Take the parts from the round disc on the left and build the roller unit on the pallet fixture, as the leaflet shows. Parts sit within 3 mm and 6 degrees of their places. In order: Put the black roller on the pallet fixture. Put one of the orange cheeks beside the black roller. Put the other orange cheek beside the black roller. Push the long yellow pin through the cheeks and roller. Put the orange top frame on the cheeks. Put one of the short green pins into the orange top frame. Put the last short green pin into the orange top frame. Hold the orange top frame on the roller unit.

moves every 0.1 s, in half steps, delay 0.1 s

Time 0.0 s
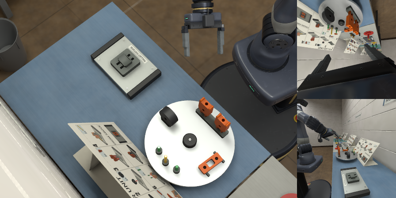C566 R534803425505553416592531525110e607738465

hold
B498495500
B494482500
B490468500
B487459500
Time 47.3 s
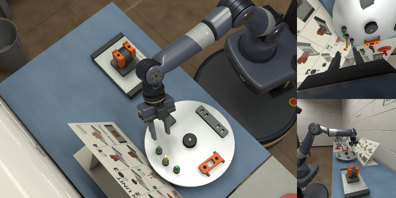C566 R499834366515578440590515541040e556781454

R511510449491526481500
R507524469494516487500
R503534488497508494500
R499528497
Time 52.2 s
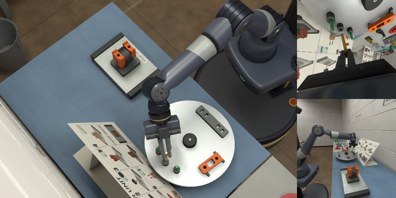C566 R503839352515571431598500521009e556784449

hold
R503486511499498502500
R504474521501498503500
R506462541503494506500
R505460559505488512500
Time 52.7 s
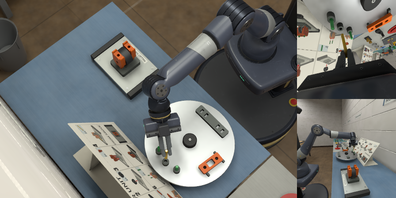C566 R504836354515571431598501521009e557782450

R503476574507482520500
R500498583509474528500
R497512596512466535500
R494520601513464540500
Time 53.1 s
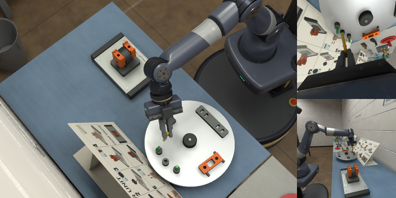C566 R504832372512577438591517538009e563775461

R494524605516462544500
R494524610516460544500
R494522610516460544500
R493522607516460544500
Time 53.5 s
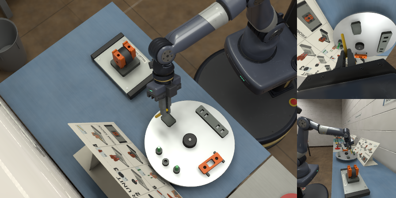C566 R502838395502586448566538565009e572769471

R492522604516460544500
R490522608518460545500
R491520606516460544500
R491520606515460546500
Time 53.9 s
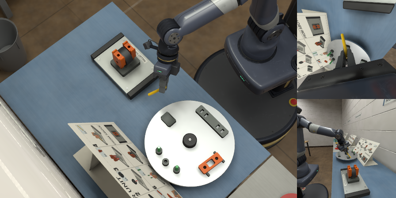C566 R500843418487589457528545585009e582765480

R491520606516460544500
R491520606516460544500
R489518605516462544500
R490518603515462546500
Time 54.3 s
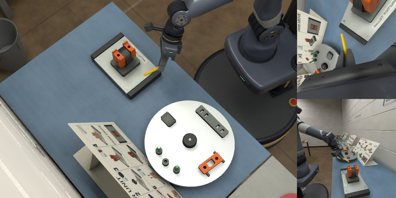C566 R498847442470586459485538591009e591763486

R491518599516462544500
R491518599517462542500
R490516592514466539500
R490514580512470535500
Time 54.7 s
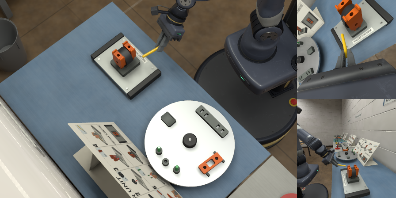C566 R496851461456579457453521586009e595763488

R484516563511474529500
R476516541508480521500
R469518517506488513500
R466518499
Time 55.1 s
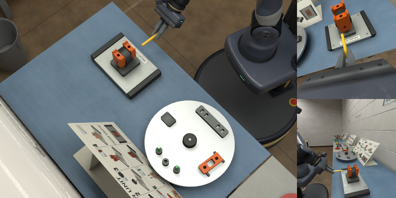C566 R492855475448572453434502575009e588763490

R471512494
R481508496
R490502497
hold
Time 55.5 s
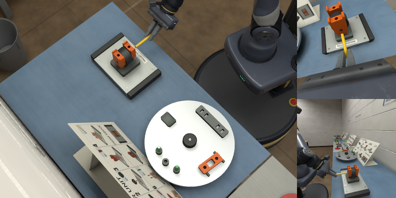C566 R487857474448571453433500575009e583764491

hold
R502500501
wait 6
R501500498
hold
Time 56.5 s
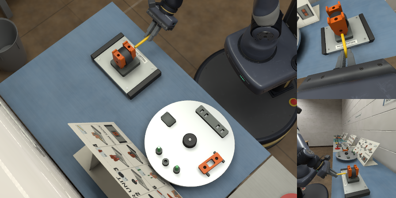C566 R486858474448571453433500575009e583764491

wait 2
R498500499
R496500495
R495500493
R493500491
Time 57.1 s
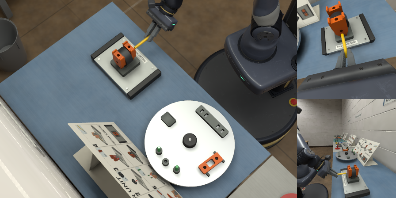C566 R486858473448571453433500575009e582764491

R493500491499500502500
R493500491
R495500493
R494498494
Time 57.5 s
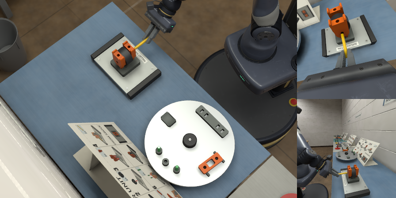C566 R484858471447571453433500575009e581764490

R492498493
R492500493
R494500494
R497500498
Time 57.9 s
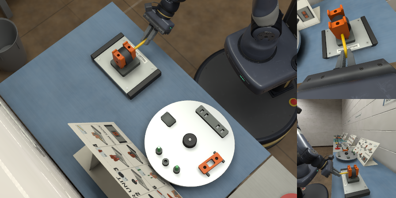C566 R483858470447571453433500575009e580765490

hold
R500498500
hold
hold
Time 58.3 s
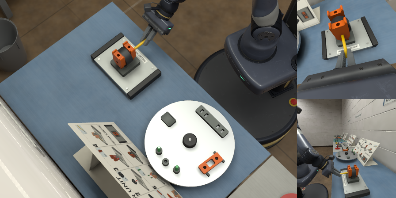C566 R482858469447571453433500575009e579765490

R497500498
R494500494
R488500488
R482500483
